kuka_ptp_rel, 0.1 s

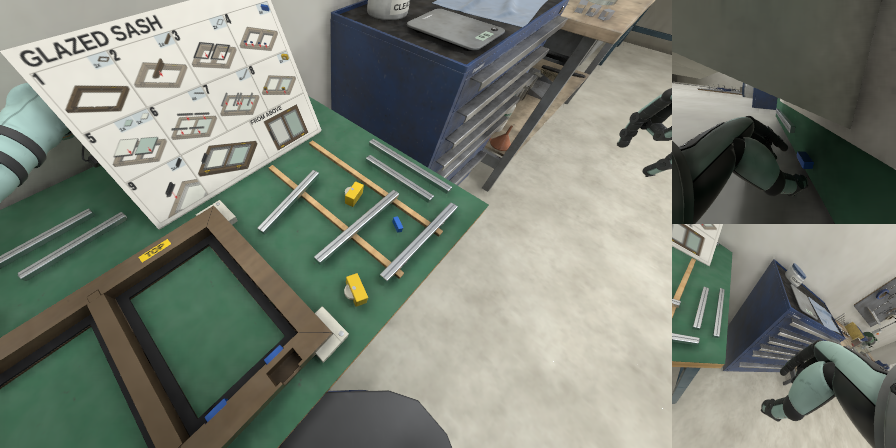R joints 49 129 -34 122 121 -53 42, 442 -400 199, 1 0 -100, 100 0 1, 25, tips 12 13 105, 13 65 105, 6 37 62. L joints 67 60 -44 50 127 -47 -77, 736 393 33, 58 12 -81, -46 87 -20, 25, tips 13 -14 105, 13 -65 105, 5 -37 63. Torso joints 177. Base. Camera 183 -2 431, 56 -2 -83, -3 -100 1

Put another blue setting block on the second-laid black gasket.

R: GRIP(25.3)
L: PTP_REL {A1 1.07, A2 0.20, A3 -2.02, A4 0.42, A5 -2.11, A6 1.06, A7 3.27}
L: GRIP(25.1)
